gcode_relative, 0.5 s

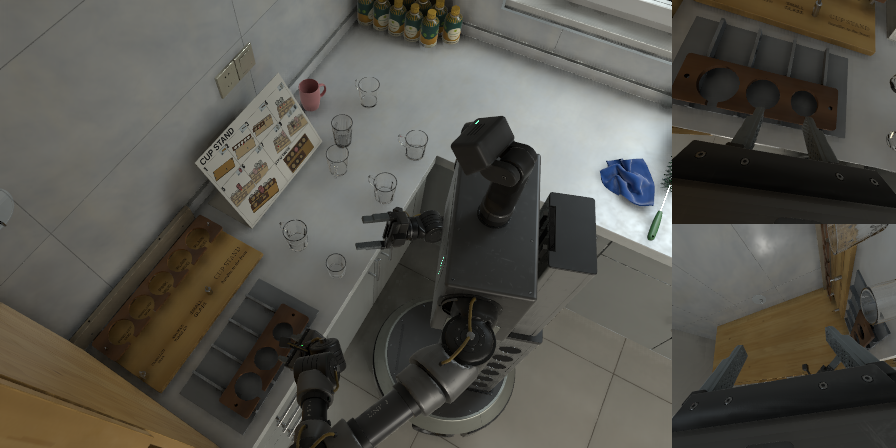R 342 -83 196, 90 39 20, 12 21 -97, 110. L 482 252 105, 61 -20 -77, -31 -95 0, 54. Base. Camera 214 586 1468, 14 -47 -87, -98 -21 -5

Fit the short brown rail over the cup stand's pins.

T2 G91 G1 X42.8 Y-16.8 Z-53.3
